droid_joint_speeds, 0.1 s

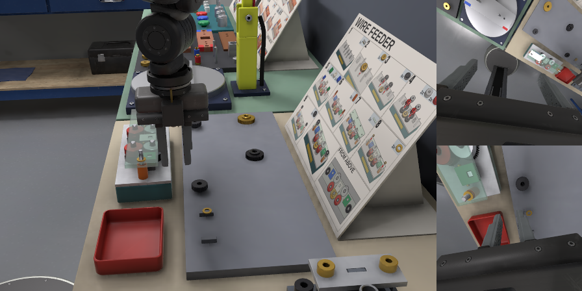R joints 93 65 -118 118 -67 -11 -114, 391 -428 110, 1 0 -100, 96 -28 1, 26. L joints 142 -4 -120 96 -49 49 -166, 457 -10 447, 0 0 -100, 0 -100 0, 110. Torso joints 861. Camera 196 -1110 504, 33 82 -47, 93 -38 -2

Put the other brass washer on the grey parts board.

[0.03, -0.12, 0.05, 0.49, -0.16, -0.13, 0.60, 0.76, 0.00, 0.00, 0.00, 0.00, 0.00, 0.00, -0.01, 0.00, 0.000]
